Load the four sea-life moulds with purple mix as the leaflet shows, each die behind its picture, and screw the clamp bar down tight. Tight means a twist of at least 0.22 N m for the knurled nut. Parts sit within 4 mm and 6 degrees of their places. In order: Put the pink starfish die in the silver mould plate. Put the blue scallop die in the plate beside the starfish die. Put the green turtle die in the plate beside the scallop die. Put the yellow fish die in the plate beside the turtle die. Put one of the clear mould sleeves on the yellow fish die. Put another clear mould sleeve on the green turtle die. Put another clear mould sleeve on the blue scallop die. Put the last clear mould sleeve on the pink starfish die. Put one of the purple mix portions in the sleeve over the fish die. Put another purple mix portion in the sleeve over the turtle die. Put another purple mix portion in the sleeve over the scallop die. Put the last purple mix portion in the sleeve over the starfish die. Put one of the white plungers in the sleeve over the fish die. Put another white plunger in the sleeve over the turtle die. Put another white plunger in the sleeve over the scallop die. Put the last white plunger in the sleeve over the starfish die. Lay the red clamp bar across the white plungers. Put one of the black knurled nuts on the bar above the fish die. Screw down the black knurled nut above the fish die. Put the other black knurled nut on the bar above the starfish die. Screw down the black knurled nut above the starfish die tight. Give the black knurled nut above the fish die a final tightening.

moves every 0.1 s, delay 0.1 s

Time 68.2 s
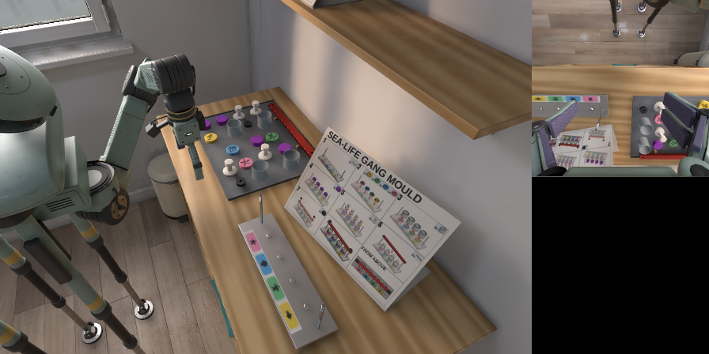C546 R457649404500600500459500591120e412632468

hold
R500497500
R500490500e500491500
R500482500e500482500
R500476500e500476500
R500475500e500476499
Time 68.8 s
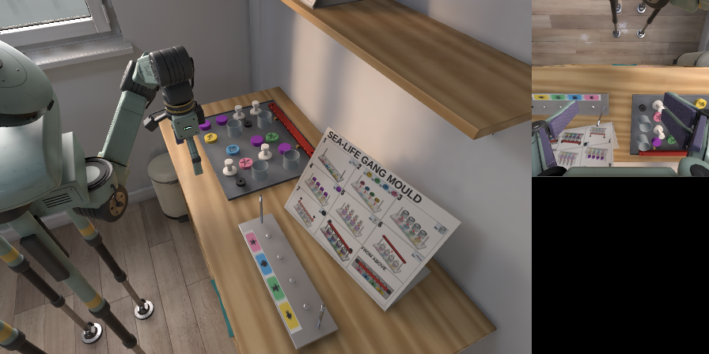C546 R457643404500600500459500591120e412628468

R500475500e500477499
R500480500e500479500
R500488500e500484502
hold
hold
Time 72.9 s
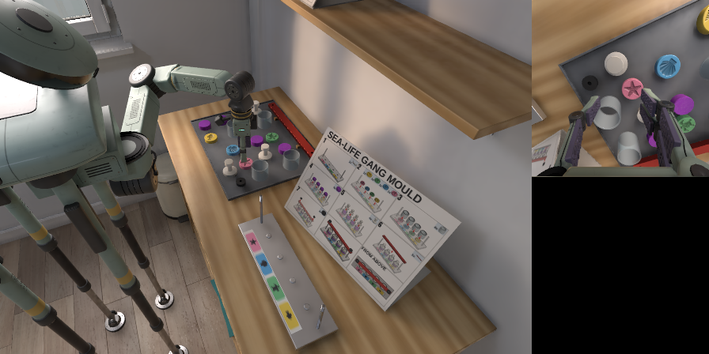C546 R485693464500600499499501600064e404649500

R501527511501503500500
R501514506
R500506502
R500501501
hold
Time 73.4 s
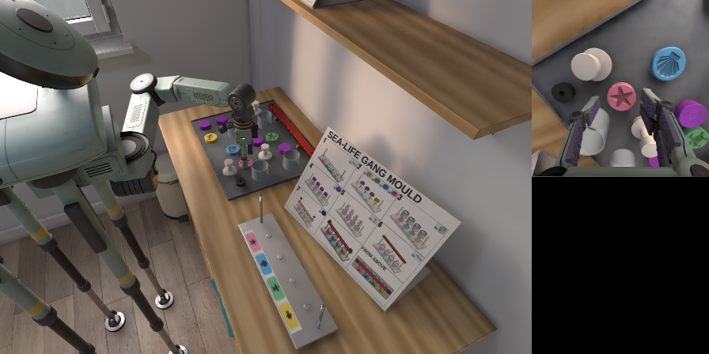C546 R485704469500600500504500600064e402657501

hold
hold
R500504500500498500500
R500508501500496500500
R500510502
R500508501500499500480
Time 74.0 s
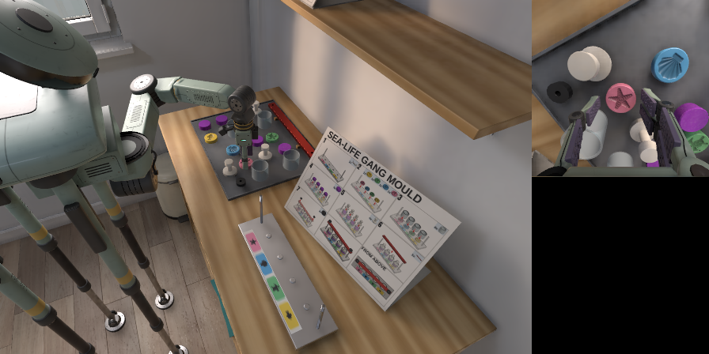C546 R485707469500600500501500600064e402657501

R500505499
hold
hold
hold
hold
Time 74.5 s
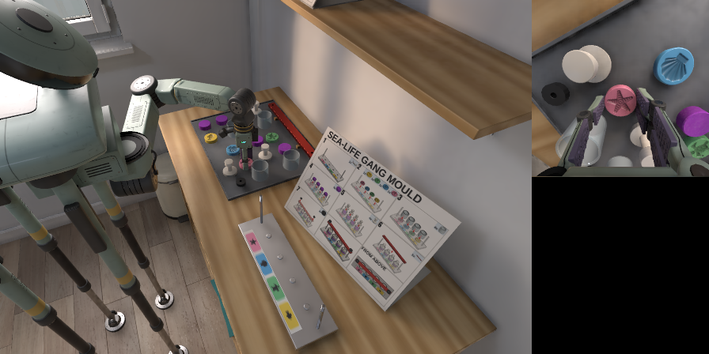C546 R485708469500600500500500600050e402658502

hold
R500500500500500500493
R500500500500500500504
hold
hold
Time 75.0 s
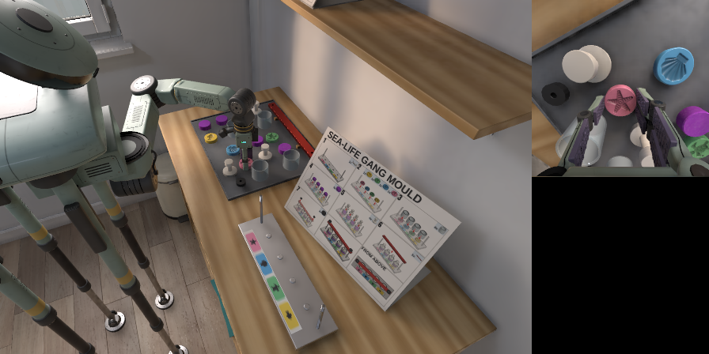C546 R485708469500600500500500600049e402658502

R501491499
R501480498
R502465498
R504455496500501500500
R510451490500502500500
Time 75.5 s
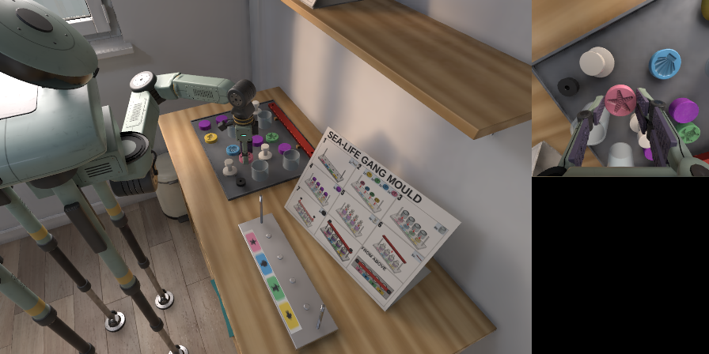C546 R486698469500600500501500600049e403654501

R515455483500503500500
R523467473500504501500
R530480464500505500500e543478492
R533491459500506500500e546482490
R532496457500506500500e545487489
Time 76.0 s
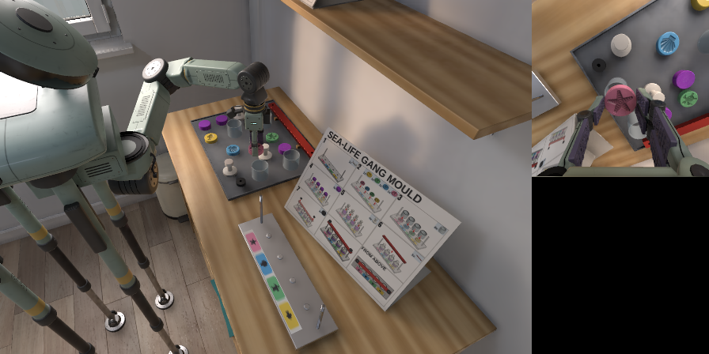C546 R497680456500600500507500600049e418642498

R529498455499506499500e546490486
R527498453499506499500
R524498451500506499500
R521498449500506500500
R515500448500506500500
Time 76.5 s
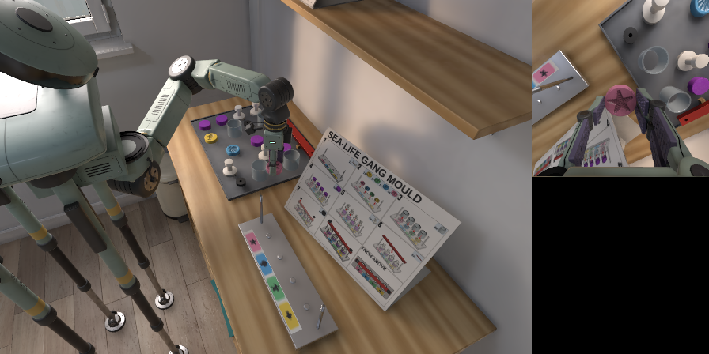C546 R511679431500600500518500598049e442635490

R509502447499506499500
R502507447499506499500e530494478
R496513448499506500500e531504480
R490520452500506500500e532517484
R486527456499505500500
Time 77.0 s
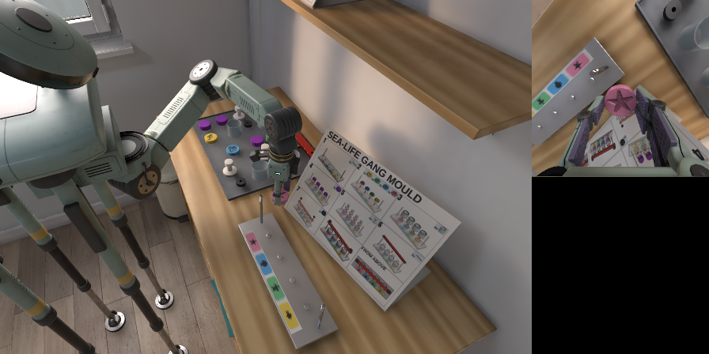C546 R513683404499600500529500596049e461633478

R484534465499504500500
R485536475500504500500
R489533484
R493525491499501500500
R497515497
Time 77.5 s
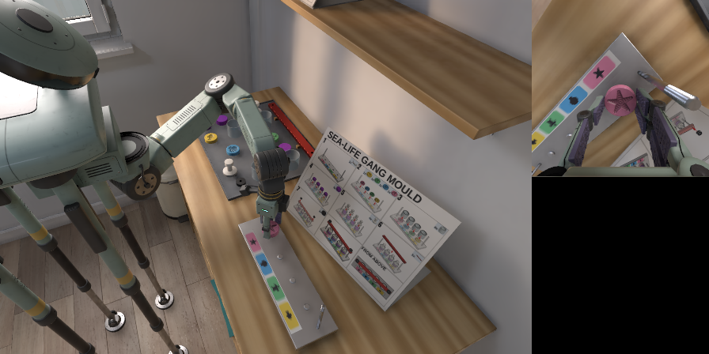C546 R507700389500600501535499594049e472641472

R499506499
R500502500
hold
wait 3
R500501501
R500503501
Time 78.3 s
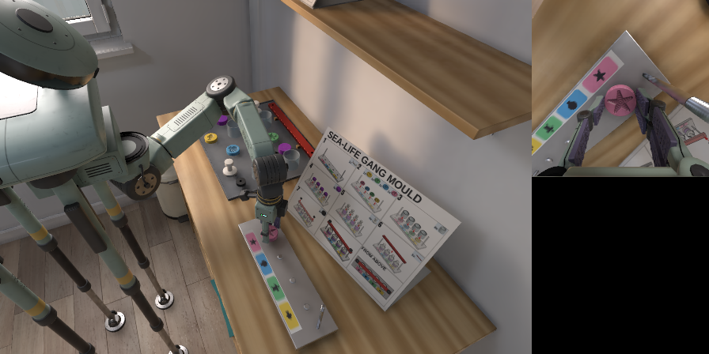C546 R506703389500600500535500594049e472643473

R500504500
R500503500
R499503500
R499503500
R500503500
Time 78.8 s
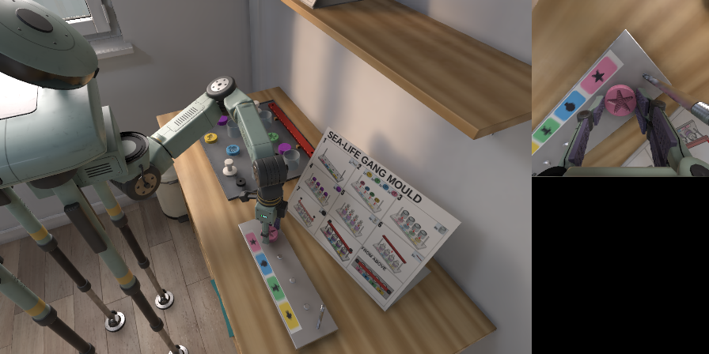C546 R506704389500600500535500594049e472644473

R501501500500500500515
R500499500500500500510
R500499500
hold
hold
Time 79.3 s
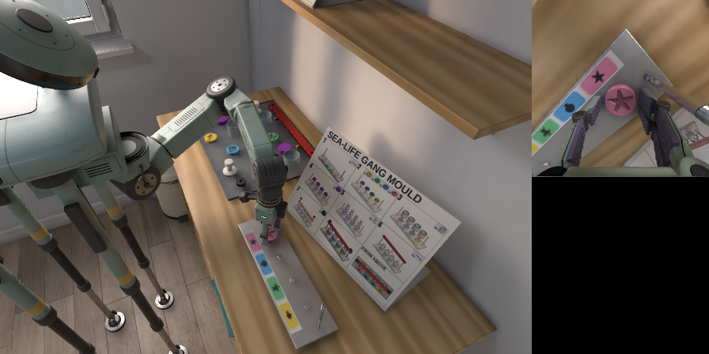C546 R506705389500600500535500594059e473644473

hold
hold
R500490501
R501477502500499500500
R504462507500498500500
R508454514500497500500
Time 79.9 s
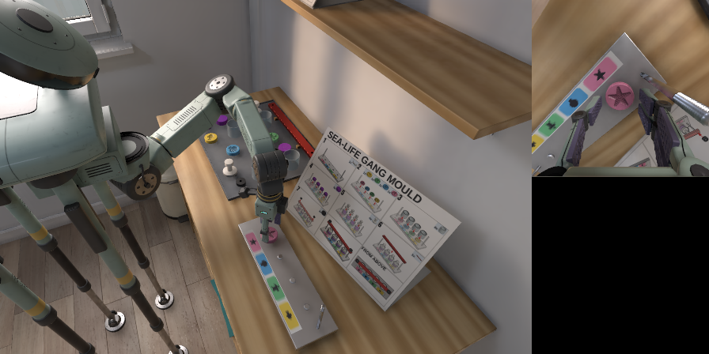C546 R506699390500600500534500594059e472642473

R512457527500495500500
R514467540500493500500
R511480551500491500500
R507489557501490500500e467500525
R499497558501490500500e463503526
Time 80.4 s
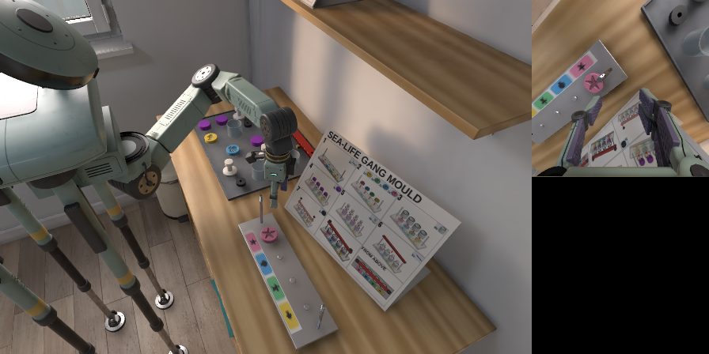C546 R512681408500600499523501597059e462637480

R493503558501490500505e460507526
R486507557500490500500e457512526
R482509555500490500503e454512524
R478510553501490500500
R475510552501490501500
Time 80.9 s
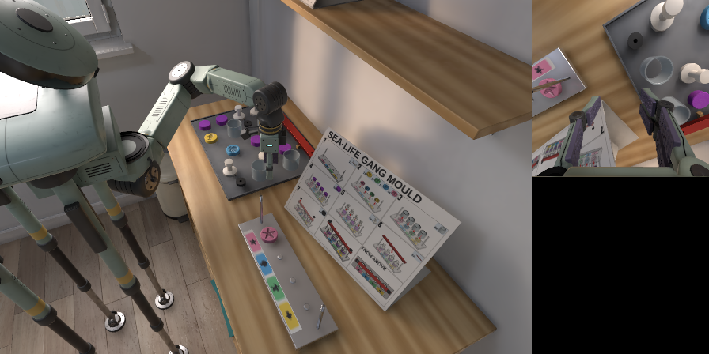C546 R506684438501600499505501600063e440641493

R473509550500491501500
R471510551500490501500e445503509
R470510548501490500500e443492502
R467510548501490500504e444498500
R467510545500491500500
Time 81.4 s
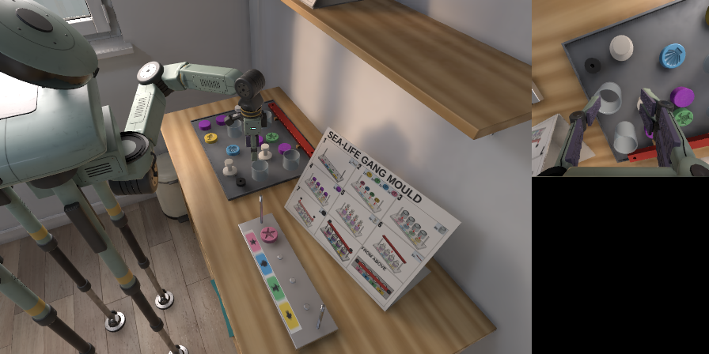C546 R491689464500600500487500599063e412645499

R466514545500491501500
R468521541501491501497
R472527534501492500500
R479527525500494500500
R486523517500496501500
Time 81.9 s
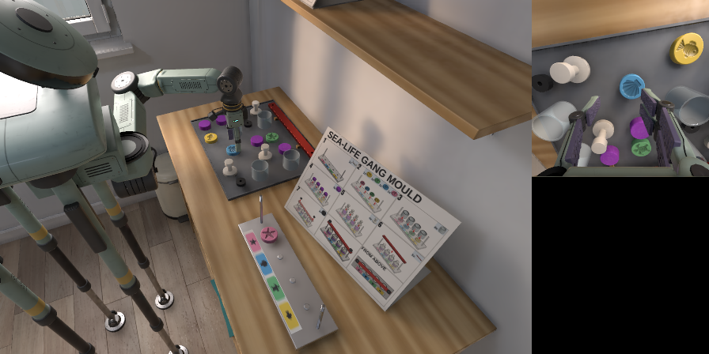C546 R475699485501600499472501596064e388653498

R493514508
R497506503
R499501501501500500500
hold
hold
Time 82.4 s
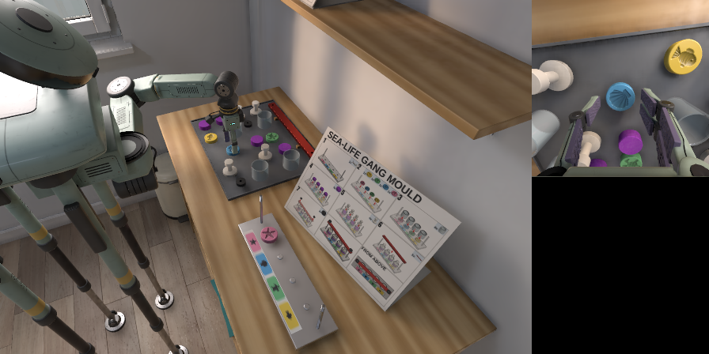C546 R472704488500600500470500595064e383657498

R500504500
R500508500
R500510500
R500509500500500500480
hold
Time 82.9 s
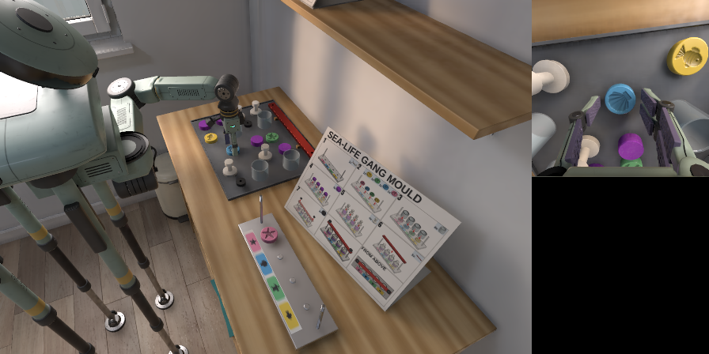C546 R472707488500600500470500595064e383659498

R500502499
hold
hold
hold
R502492498500499500493
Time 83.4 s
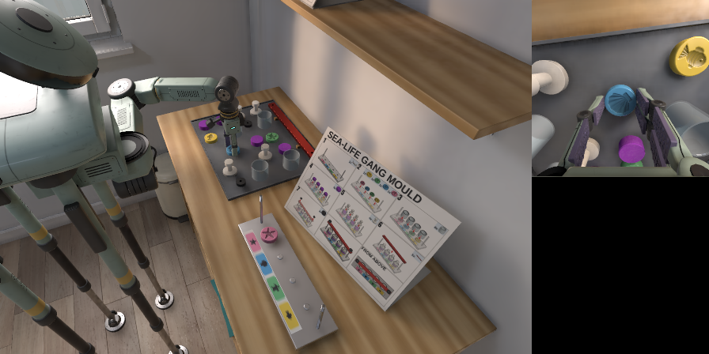C546 R472708488500600500470500595049e383659498

R505482494500498500504
R511471485500496500500
R518465476500494500500
R525469467500491500500e532472502
R529478461500490500500e537473501
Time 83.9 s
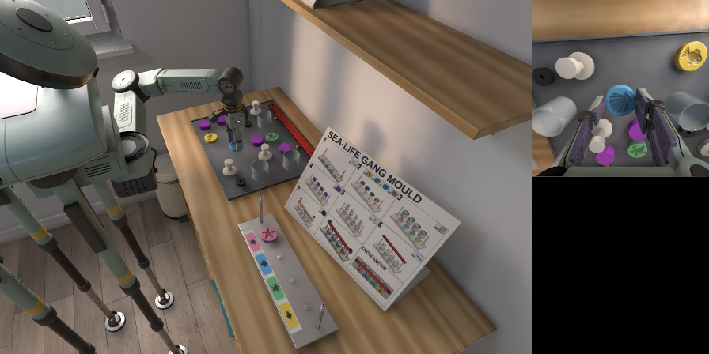C546 R477696480500600500463500593049e389652498

R531484457499489500500e541474499
R531487456499488499500
R530489456499488499500
R530489454499488499500
R529489454500489500500
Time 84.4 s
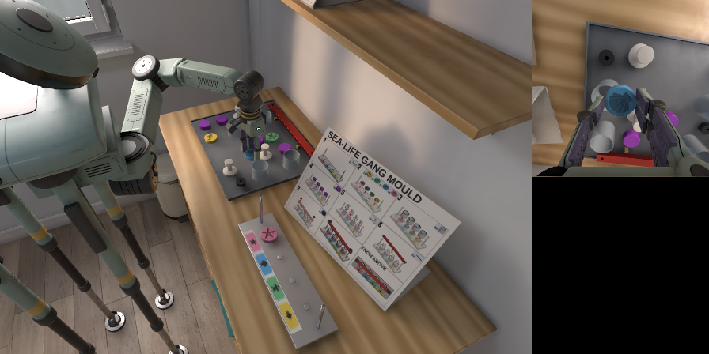C546 R493688458500600500445500583049e410639497

R529488453500489500500e551492490
R528489452500488500500e550495489
R526490452499488499500e550499486
R524489451499488499500e548498483
R522491451499488499500e546497479
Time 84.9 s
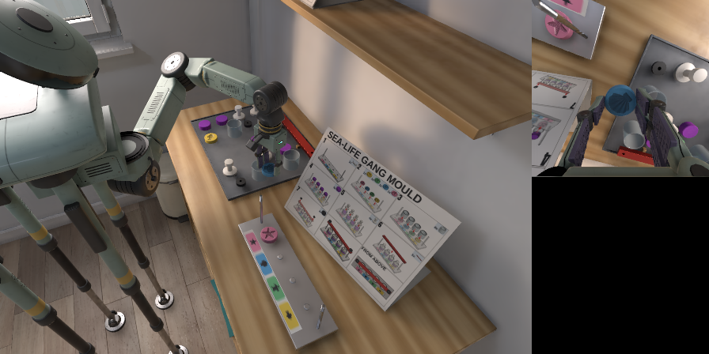C546 R508682433500600500428499570049e437633491

R521494449500488500500e548501477
R519498448500488500500e546501474
R516504447500489499500e544506473
R513508449500489499500e540508473
R509512447499488499500e537505470
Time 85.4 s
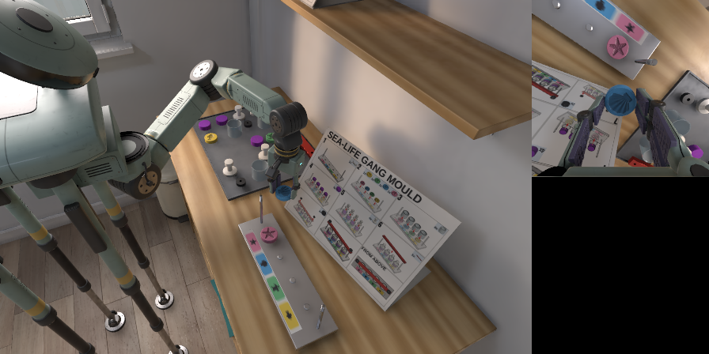C546 R518681406500600501415499553049e461633478

R505514446499488500500
R498516447499489499500e530505469
R492518450500489499500e529513472
R489526458499490500500
R488532467499492500500
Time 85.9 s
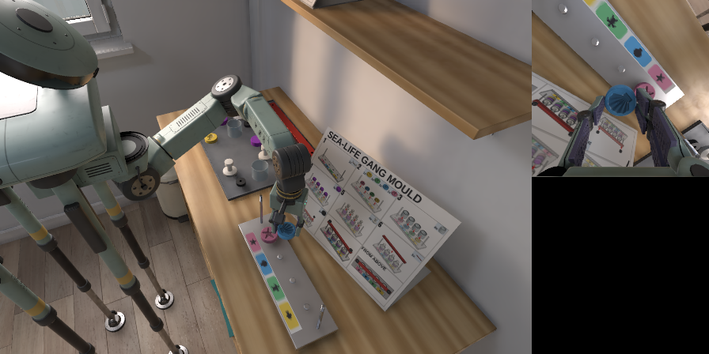C546 R517690379500600501406500534049e479636462

R490531480
R494526490499498500500
R498515497
R499507499500499500500
hold
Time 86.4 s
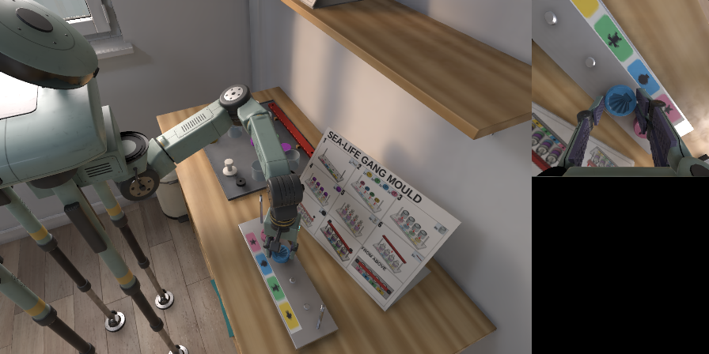C546 R514702371500600500404500528049e484641457

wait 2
R500500500
R499501500500499500500
R499503500
R499504500
R500504500
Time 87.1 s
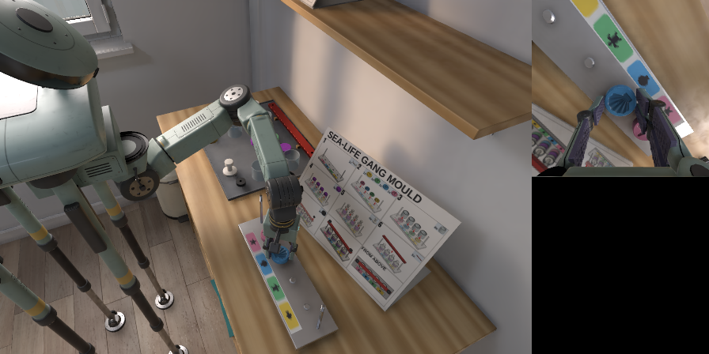C546 R514703371500600500404500527049e484641457

R500504500
R500503500
R500503500
R500501500500500500514
R500500500500500500510
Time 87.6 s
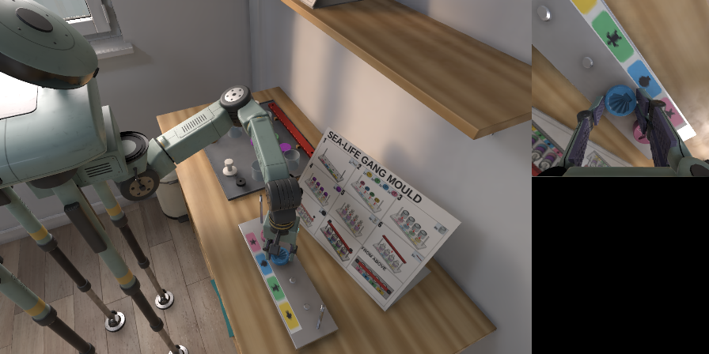C546 R514705371500600500404500526049e485642457

R500499500
hold
hold
hold
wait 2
R500490501
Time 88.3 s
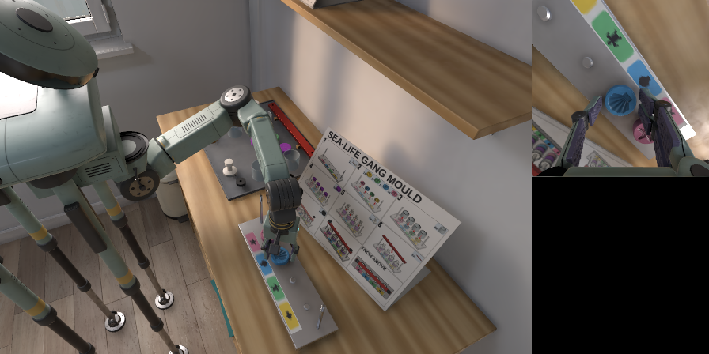C546 R514705371500600500404500526059e485642457

R500479503
R500464508
R499455513500501500500
R499449521500502500500
R499451527500503500500
